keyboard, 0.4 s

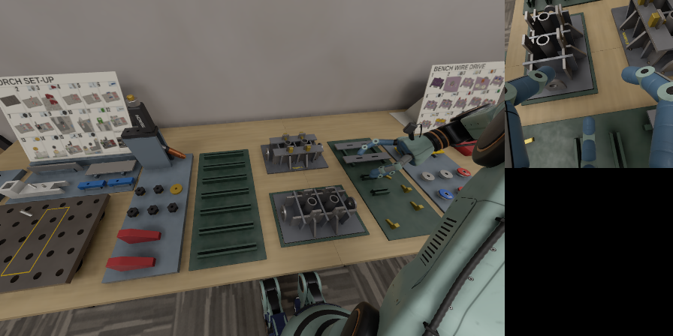R 382 413 354, -78 62 -5, 32 47 82, 87, tips 0 -52 146, 44 26 146, -44 26 146. Base. Camera 536, 0 77 64, 100 0 0

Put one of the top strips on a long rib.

> d27 f16 w56 k2 e5 l15 thumb 0 -2 0 index 6 4 0 middle -6 3 0
